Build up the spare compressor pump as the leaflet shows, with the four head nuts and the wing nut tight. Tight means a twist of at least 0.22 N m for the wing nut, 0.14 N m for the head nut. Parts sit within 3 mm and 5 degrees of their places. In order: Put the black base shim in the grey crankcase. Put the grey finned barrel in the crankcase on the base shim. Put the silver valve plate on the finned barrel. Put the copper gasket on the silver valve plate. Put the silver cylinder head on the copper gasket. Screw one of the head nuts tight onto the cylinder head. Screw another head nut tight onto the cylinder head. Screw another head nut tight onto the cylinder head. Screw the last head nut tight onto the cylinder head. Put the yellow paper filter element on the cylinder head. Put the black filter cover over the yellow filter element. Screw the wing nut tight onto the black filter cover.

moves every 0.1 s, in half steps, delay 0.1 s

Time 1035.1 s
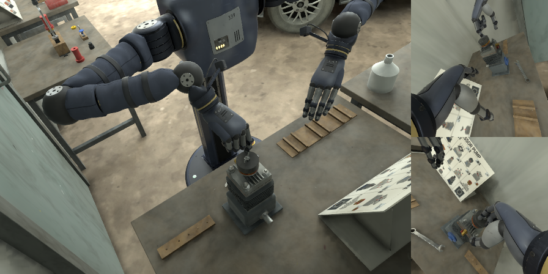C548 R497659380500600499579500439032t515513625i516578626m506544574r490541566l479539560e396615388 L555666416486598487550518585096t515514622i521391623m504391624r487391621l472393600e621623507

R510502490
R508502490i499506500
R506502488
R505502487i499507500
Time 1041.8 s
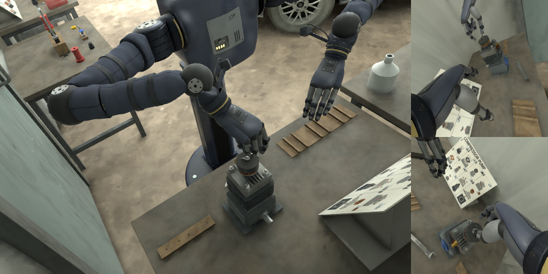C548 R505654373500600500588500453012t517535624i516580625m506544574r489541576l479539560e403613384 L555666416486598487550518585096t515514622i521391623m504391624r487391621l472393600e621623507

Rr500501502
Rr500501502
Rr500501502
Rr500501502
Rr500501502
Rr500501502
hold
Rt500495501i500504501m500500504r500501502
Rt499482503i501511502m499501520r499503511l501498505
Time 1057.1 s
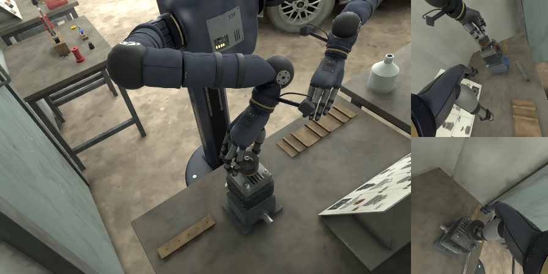C548 R505659368500600500420500441053t514538624i521605624m504607626r487558622l472604602e450589379 L555666416486598487550518585096t515514622i521391623m504391624r487391621l472393600e621623507

R503502501500516500500t500501499r501492496e515488507
R504502502500516500500t503507499e516486509
R501500502500498500500t503508499r501493497e499504498
Rt506515497r501493498
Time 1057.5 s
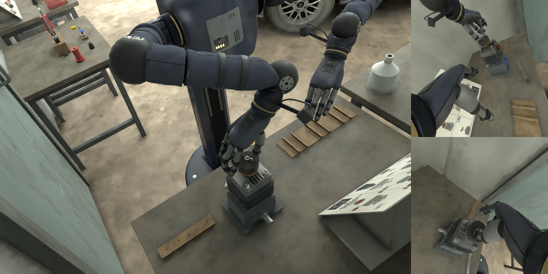C548 R504660367500600500413500451057t513534624i521605624m504607626r487556621l472604602e452586381 L555666416486598487550518585096t515514622i521391623m504391624r487391621l472393600e621623507

Rt507517495r501494499
Rt508517495r501495499
Rt507517495r501495499
hold
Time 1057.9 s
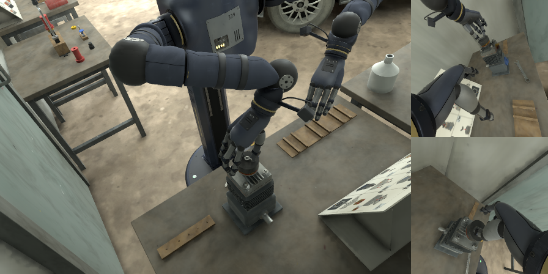C548 R504660368500600500415500448052t516539624i521605624m504607626r488557622l472604602e451587380 L555666416486598487550518585096t515514622i521391623m504391624r487391621l472393600e621623507

Rt504512496r500495498
R497500495t501507498r499494497
Rt499503499
Rt498498500 L499500498
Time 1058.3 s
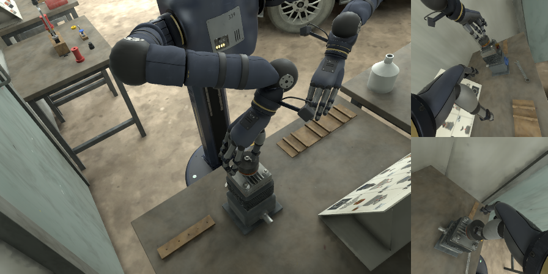C548 R505660368500600500415500448051t516540625i521605624m504607626r487556622l472604602e451587380 L555666416486598487549518585096t515514622i521391623m504391624r487391621l472393600e621623507

Rt497495500r501496498
hold
R501500502t502504499r501502501
Rt503507498r501504502
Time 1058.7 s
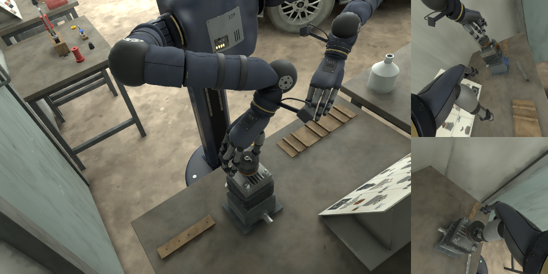C548 R504660367500600500415500448056t513535625i521605624m504607626r487554621l472604602e451587380 L555666416486598487550518585096t515514622i521391623m504391624r487391621l472393600e621623507

Rt503507498r501506502
Rt502507498r501503501
R498500497500504500500t502508498r500499499
R499500498500500500500t502508498r499497499
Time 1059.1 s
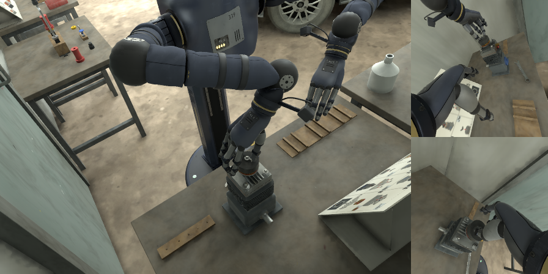C548 R505660367500600500414500448051t515539624i521605624m504607626r488559623l472604602e451587380 L555666416486598487550518585096t515514622i521391623m504391624r487391621l472393600e621623507

Rt502507498
Rt502505498r499498499
R497500499t502503499r500496499
Rt502502499r500495498
Rt502502499r501494498
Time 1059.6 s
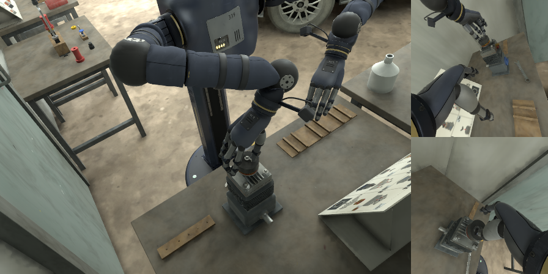C548 R505660367500600500415500448051t515540624i521605624m504607626r487557622l472604602e451588380 L555666416486598487550518585096t515514622i521391623m504391624r487391621l472393600e621623507

Rt501502499
Rt501503499r502495498
Rt500505498
Rt500507498r501496498
Rt500509497r500497499
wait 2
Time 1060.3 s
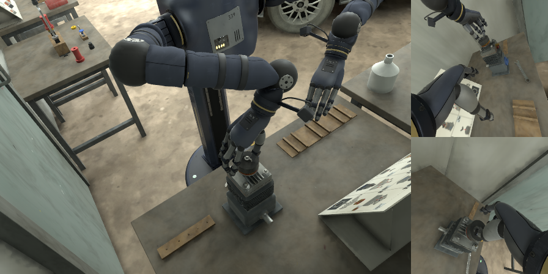C548 R504660367500600500415500448051t515540624i521605624m504607626r488556622l472604602e451587380 L555666416486598487550518585096t515514622i521391623m504391624r487391621l472393600e621623507

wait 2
R499500498500506500500t500500501r499500500
R499500498500512500500t501503500e509490506
R499500498500514500500t502506498r499499499
R497500499500514500500t503509496e510488508
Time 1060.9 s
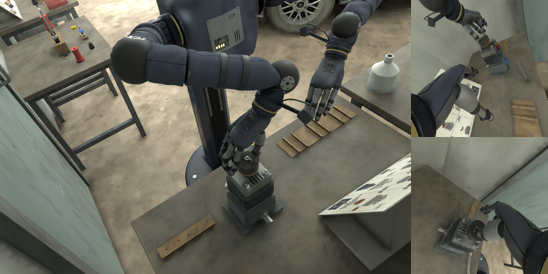C548 R504660367500600500412500452052t515538625i521605624m504607626r487557622l472604602e452587381 L555666416486598487550518585096t515514622i521391623m504391624r487391621l472393600e621623507

R497502499500514500500r500496498
R496500498500514500500t503510496r501494497
R496498498500516500500
R494498499500516500500
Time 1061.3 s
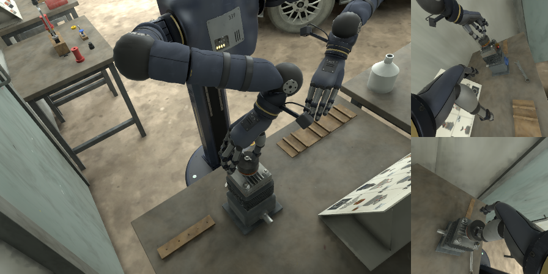C548 R504660367500600500408500462053t515538624i521605624m504607626r487558622l472604602e454585381 L555666416486598487550518585096t515514622i521391623m504391624r487391621l472393600e621623507

R497498499500514500500
R497498499500514500500
R497498502500514500500e507494503
R498500501500514500500e510488508
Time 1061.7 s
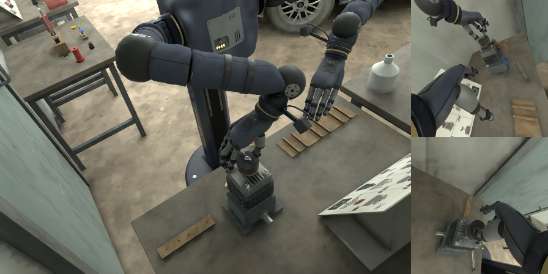C548 R504660367500600500404500472053t515538624i521605624m504607626r487559622l472604602e454586381 L555666416486598487550518585096t515514622i521391623m504391624r487391621l472393600e621623507

R497500499500516500500
R497500499500516500500e509490506
R496500501500516500500t501504500r501495500
R497498502500514500500t502510498r502493499
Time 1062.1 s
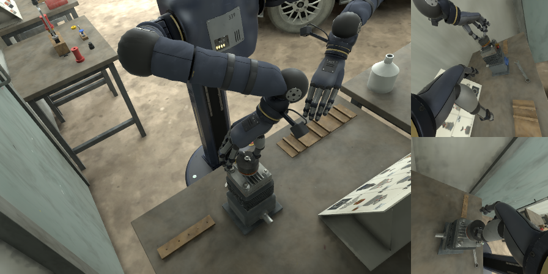C548 R504660367500600500402500482053t515538624i521605624m504607626r487559622l472604602e456584382 L555666416486598487550518585096t515514622i521391623m504391624r487391621l472393600e621623507

R498500501t504515496r502489498
Rt505519493r501487496
R498502501500502500500r501485494
Rr501485493
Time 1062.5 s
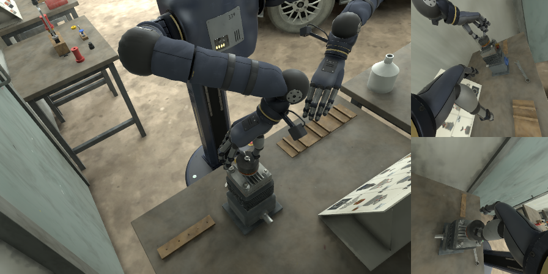C548 R503660367500600500401500486052t516539624i521605624m504607626r488558623l472604602e457584383 L555666416486598487550518585096t515514622i521391623m504391624r487391621l472393600e621623507

hold
hold
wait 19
Rt499500500r500500499
R499500498
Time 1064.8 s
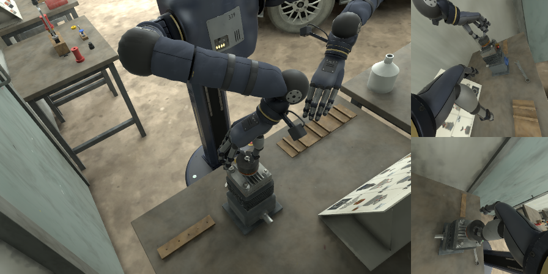C548 R503660367500600500401500486051t516540624i521605624m504607626r487556622l472604602e456584383 L555666416486598487550518585096t515514622i521391623m504391624r487391621l472393600e621623507

R499498498t500501500r500499500
R500496500t501500500i500501500r500501500
R500492500t501498500r500502500
R500488500t501497500r500503500
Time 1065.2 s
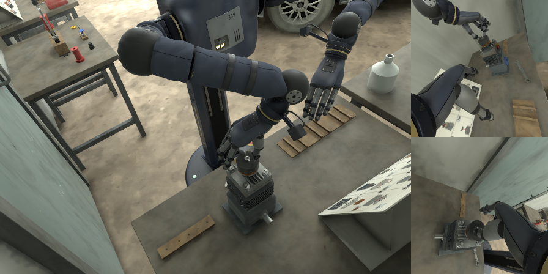C548 R503659367500600500401500487054t516537625i521606624m504607626r487558622l472604602e456584383 L555666416486598487550518585096t515514622i521391623m504391624r487391621l472393600e621623507

R498486501t500485500r500511500
R498490501t499468500r501524500
Rt499458499r500533500
Rt499467498r499530501
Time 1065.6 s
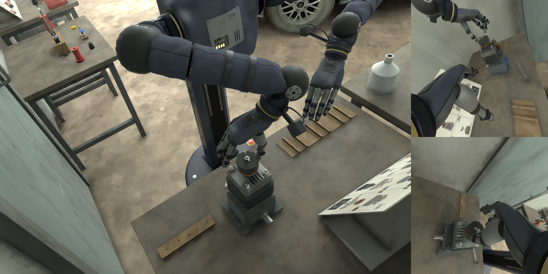C548 R503657367500600500401500487077t515514626i521606624m504607626r487576623l472604602e456583383 L555666416486598487550518585096t515514622i521391623m504391624r487391621l472393600e621623507

Rt500482497r500520499
Rr501513498
hold
Rt500499500r500504499
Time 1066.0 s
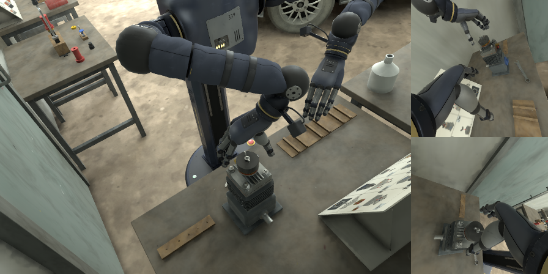C548 R503657367500600500401500487096t515489623i521606624m504607626r488604622l472604602e456583383 L555666416486598487550518585096t515514622i521391623m504391624r487391621l472393600e621623507

R500492500
R502484499
R500472500500498500500
R499462498500496500500e497472514
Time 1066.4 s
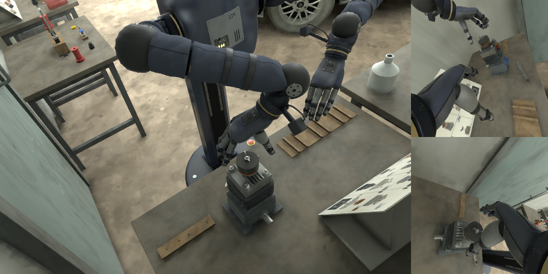C548 R503655367500600500401500487096t515488623i521606624m504607626r487606621l472604602e456582383 L555666416486598487550518585096t515514622i521391623m504391624r487391621l472393600e621623507

R499464496500488500500e499462523
R500470493500476500500
R498480490500468500500
R495486486500466500500
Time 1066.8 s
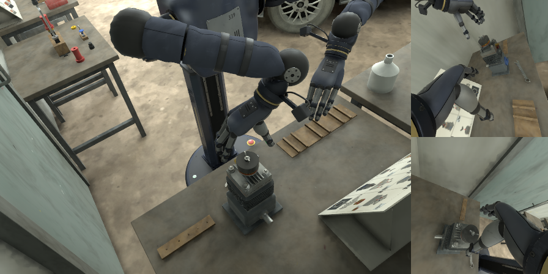C548 R503648366500600500403500474096t515488623i521606624m504607626r487606621l472604602e455576387 L555666416486598487550518585096t515514622i521391623m504391624r487391621l472393600e621623507

R495490486500464500500
R498490487500464500500e479488505
R498490487500464500500
R498492487500464500500
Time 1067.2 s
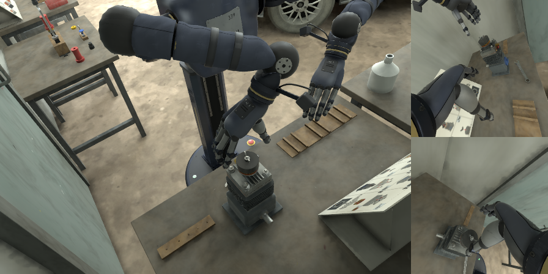C548 R502645363500600500414500449096t515488623i521606624m504607626r487606621l472604602e450574387 L555666416486598487550518585096t515514622i521391623m504391624r487391621l472393600e621623507

R495492486500464500500
R494490485499464498500e465506495
R494490485499464498500
R495492486500464500500
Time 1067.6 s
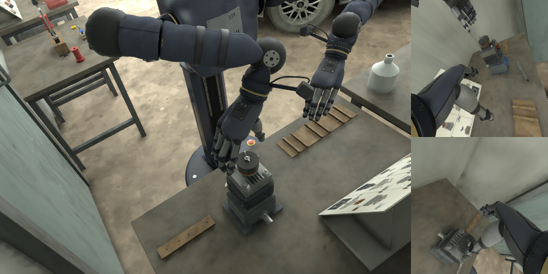C548 R501643359500600500431500427096t515488623i521606624m504607626r487606621l472604602e443574387 L555666416486598487550518585096t515514622i521391623m504391624r487391621l472393600e621623507

R497492485498464501500
R496492483498464501500
R494494480500464500500
R491496477502466499500
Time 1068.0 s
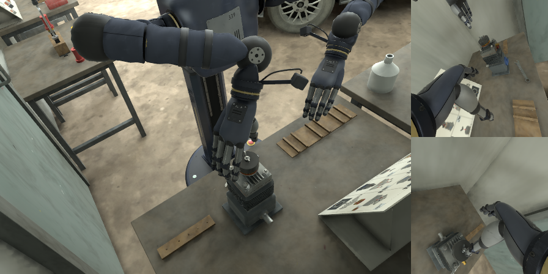C548 R501642356499600500454499411096t515488623i521606624m504607626r487606621l472604602e435575387 L555666416486598487550518585096t515514622i521391623m504391624r487391621l472393600e621623507

R492498479499464498500
R495498479499464498500e461508503
R495496479500464500500
R495496479500464500500
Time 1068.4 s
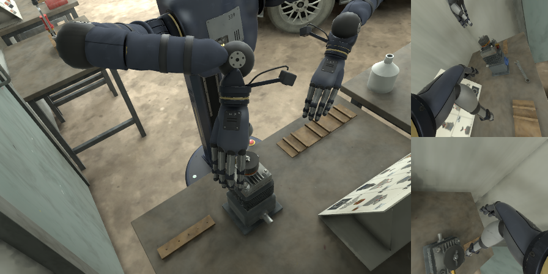C548 R499641351500600500479500402096t515488623i521606624m504607626r487606621l472604602e426578387 L555666416486598487550518585096t515514622i521391623m504391624r487391621l472393600e621623507

R494496480499464498500
R494496480499464498500
R496496481500464500500
R496494481500466500500
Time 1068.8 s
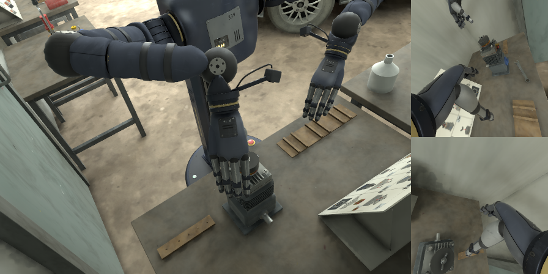C548 R498640346500600500507500400096t515488623i521606624m504607626r487606621l472604602e418582387 L555666416486598487550518585096t515514622i521391623m504391624r487391621l472393600e621623507

R496494481500466500500e469516504
R495496482500464500500
R494496485500464500500
R494496485499464498500
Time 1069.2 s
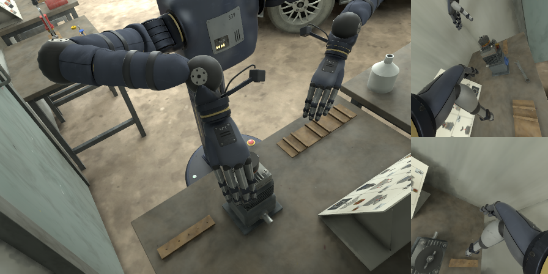C548 R497639342500600500534500406096t515488623i521606624m504607626r487606621l472604602e411586387 L555666416486598487550518585096t515514622i521391623m504391624r487391621l472393600e621623507

R497498485499464498500
R497500485500464500500e484514501
R497500485500464500500
R497498485500464500500
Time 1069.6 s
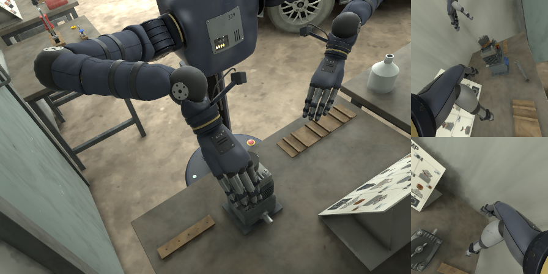C548 R496639339500600500558500419096t515488623i521606624m504607626r487606621l472604602e407590388 L555666416486598487550518585096t515514622i521391623m504391624r487391621l472393600e621623507

R496500488500468500500
R498500490500472500500
R498500494500478500500
R498500497500486500500
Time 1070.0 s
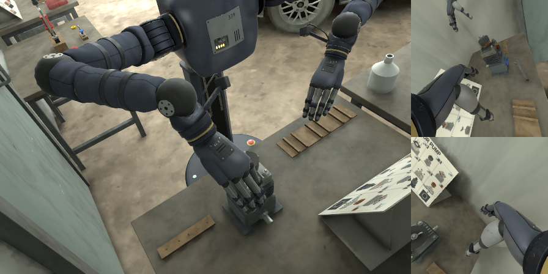C548 R496639336500600500575500434096t515488623i521606624m504607626r487606621l472604602e405593387 L555666416486598487550518585096t515514622i521391623m504391624r487391621l472393600e621623507

R499500498
R499500498500498500500
hold
hold
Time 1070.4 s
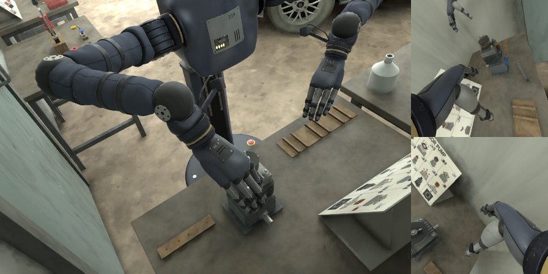C548 R496639336500600500578500438096t515488623i521606624m504607626r487606621l472604602e405594387 L555666416486598487550518585096t515514622i521391623m504391624r487391621l472393600e621623507

hold
hold
hold
hold
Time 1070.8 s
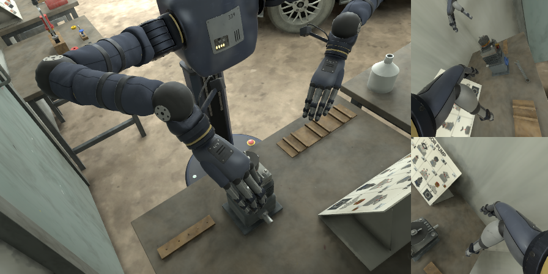C548 R496639336500600500578500438096t515488623i521606624m504607626r487606621l472604602e405594387 L555666416486598487550518585096t515514622i521391623m504391624r487391621l472393600e621623507

hold
hold
hold
hold
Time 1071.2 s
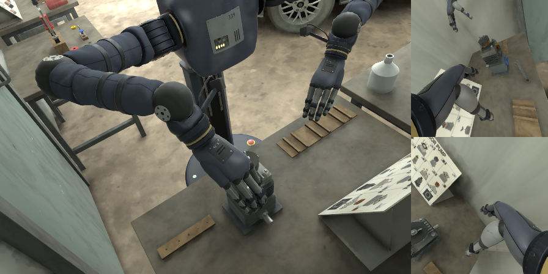C548 R496639336500600500578500438096t515488623i521606624m504607626r487606621l472604602e405594387 L555666416486598487550518585096t515514622i521391623m504391624r487391621l472393600e621623507

done
